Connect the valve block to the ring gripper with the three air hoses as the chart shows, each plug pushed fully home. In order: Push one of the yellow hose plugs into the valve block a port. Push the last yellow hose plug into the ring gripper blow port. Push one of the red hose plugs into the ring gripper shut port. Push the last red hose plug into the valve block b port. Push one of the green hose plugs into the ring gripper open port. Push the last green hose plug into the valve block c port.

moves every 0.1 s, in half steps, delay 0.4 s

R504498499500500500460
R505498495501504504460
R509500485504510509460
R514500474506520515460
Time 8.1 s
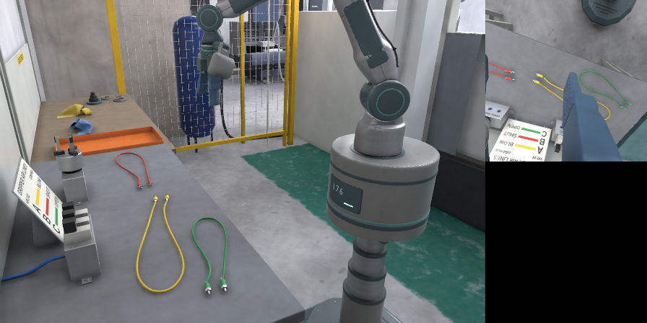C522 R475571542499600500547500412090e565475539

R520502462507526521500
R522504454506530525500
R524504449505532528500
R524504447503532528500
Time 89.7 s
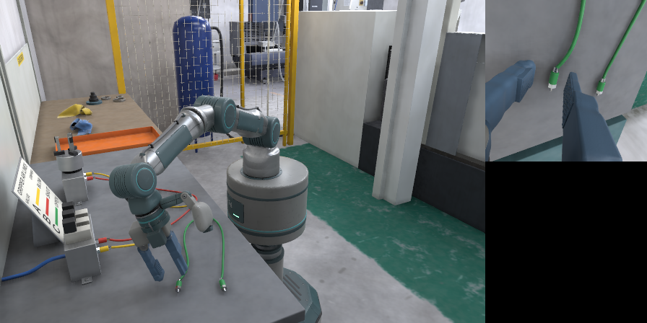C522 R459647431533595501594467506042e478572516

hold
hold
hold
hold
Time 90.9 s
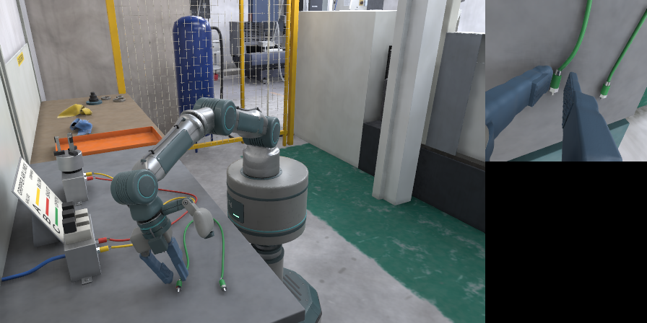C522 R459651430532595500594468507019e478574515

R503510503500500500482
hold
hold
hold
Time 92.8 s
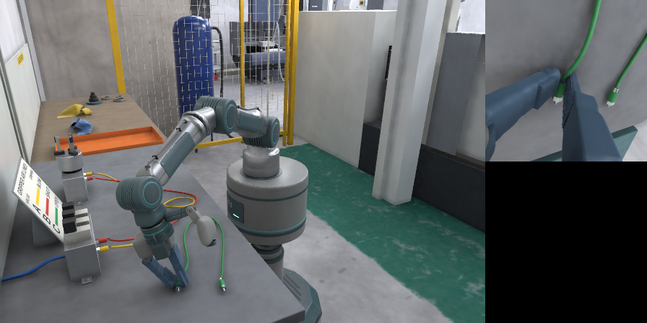C522 R459654431527596499596473505010e480570516

R437460594493516539500
R435468596491516539500
R436474598491516539500
R434478601491516539500
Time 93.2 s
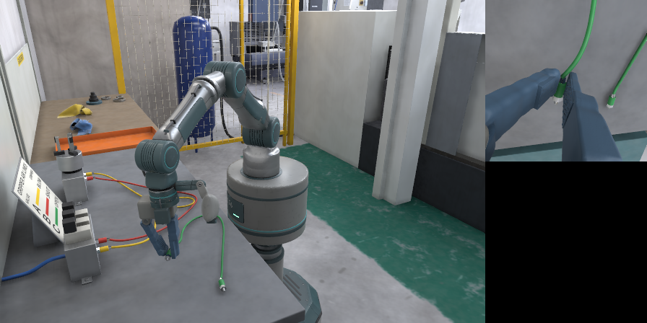C522 R451640443502600493600498498010e486546530

R432482601491518537500
R432484601489520538500
R432488601488520536500
R434490599486522534500
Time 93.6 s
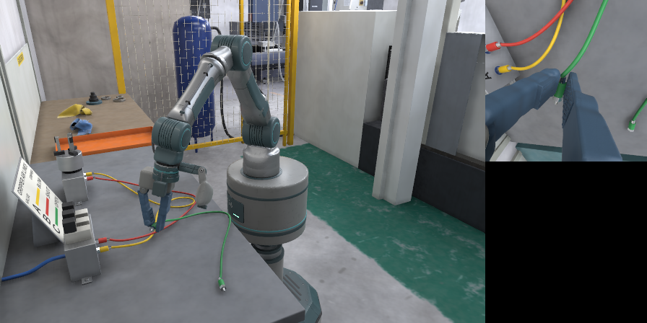C522 R438634462475596488596524486010e491530547

R434490601485524532500
R434492601484528529500
R435494603485530522500
R435498603486536512500
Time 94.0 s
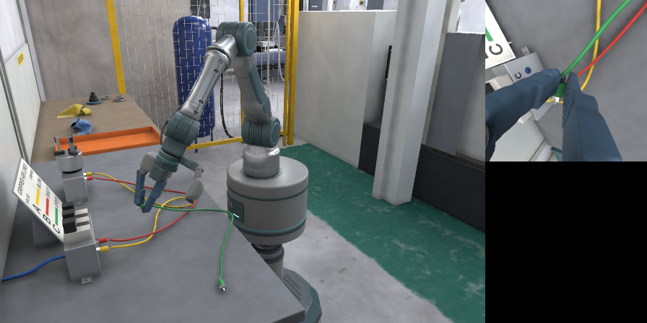C522 R425631482450585485585545472010e494522560

R435500603488538501500
R435504603491538488500
R435506603493536481500
R436508600496534476500
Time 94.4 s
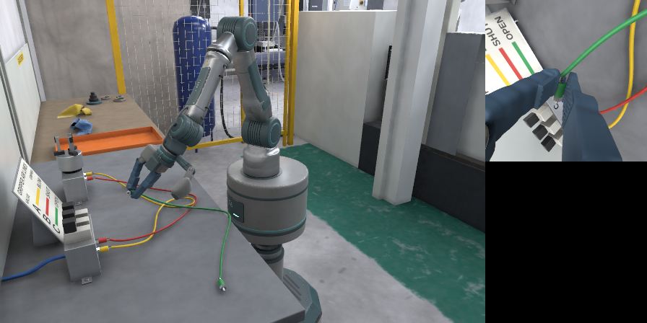C522 R412630502433573487569555452010e494519568

R438512598500532473500
R437516596503530468500
R434520592503528468500
R430526585504526468500
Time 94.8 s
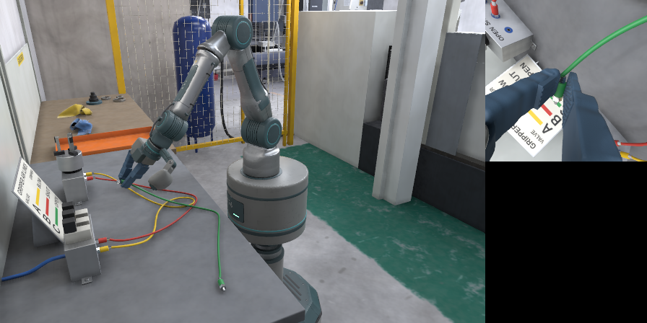C522 R399632522436577498557547433010e490518573

R430534577507524469500
R436540557509524469500
R445542536509524469500
R461536516506518476500
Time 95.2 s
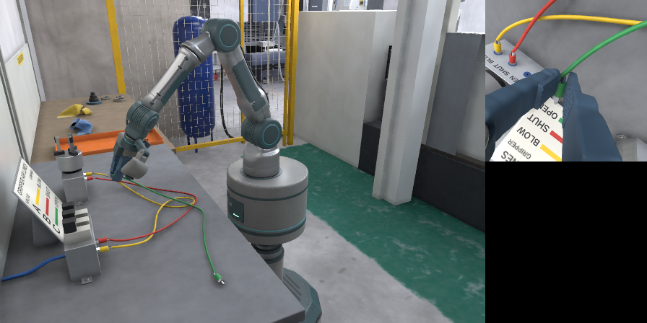C522 R386635542454588510550535421010e479521576

R476526504504512484500
R491510498502504493500
hold
hold
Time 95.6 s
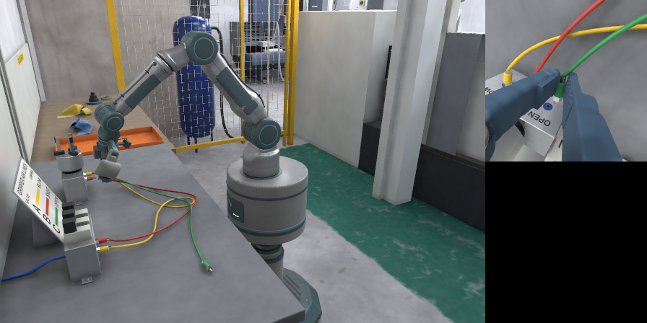C522 R372643554478595521543528414010e460532574

hold
hold
hold
R502498500
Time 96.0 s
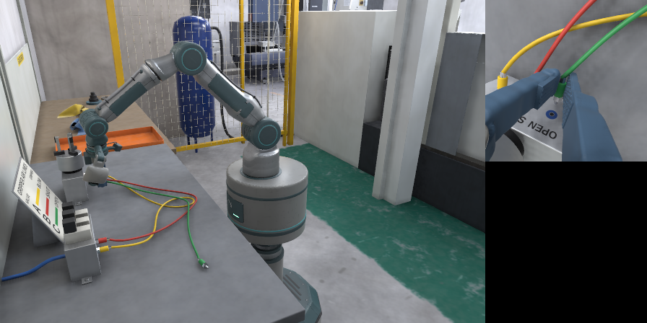C522 R369647554487596523541527413010e453538572

hold
R502498500
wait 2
R493494498
R486492493502500501500
R483492490
R485496491
R486496493
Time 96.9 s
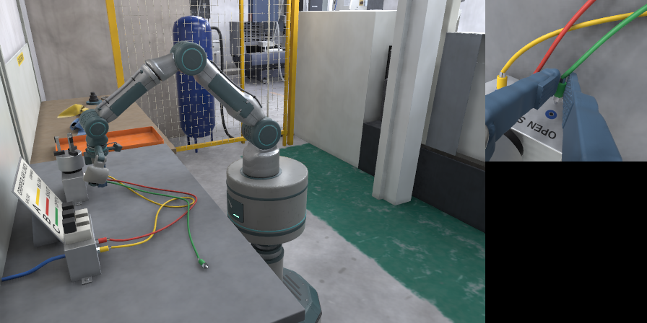C522 R369647554486596523541527413010e453538572

R486498493
R486496493
R484498492
R481498490
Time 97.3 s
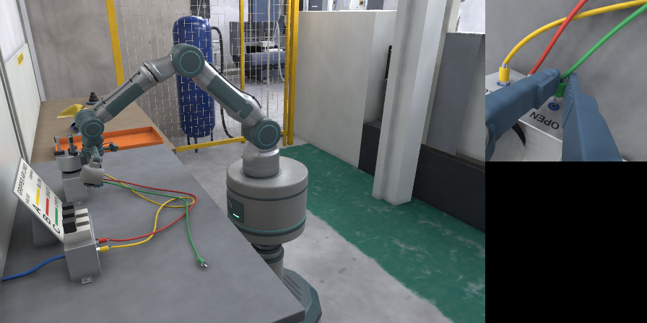C522 R365646552486596525541528413010e451540571

R479498489
hold
hold
hold
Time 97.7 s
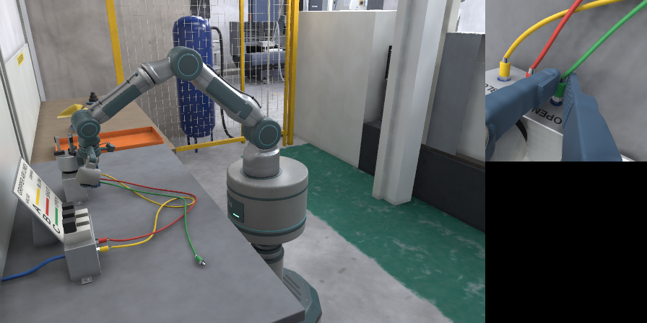C522 R363646552487596525540528413010e449543570

hold
R496498499
R505498503
hold
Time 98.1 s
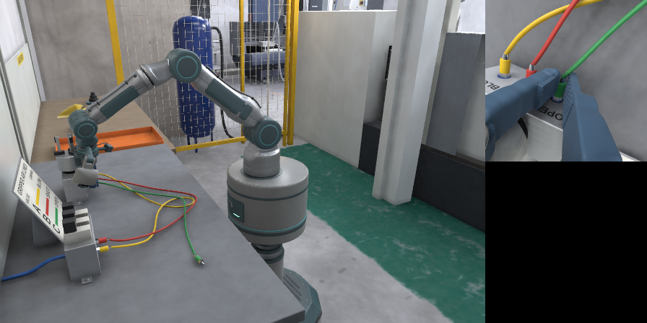C522 R362646551488596525540528413010e448544569

R505496503
R505496503
hold
hold
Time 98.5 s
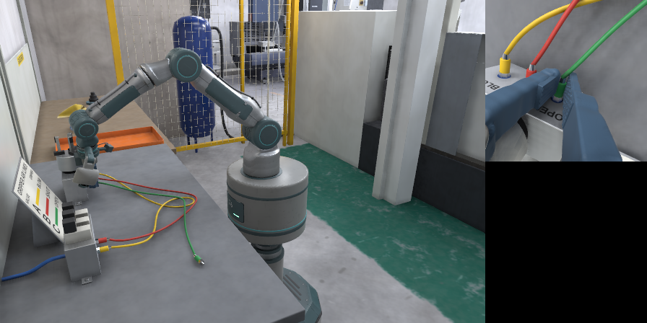C522 R362646551486596525540528413010e449543570

R502496501
R498498500500502500510
R498498500500502500507
R498498500
hold
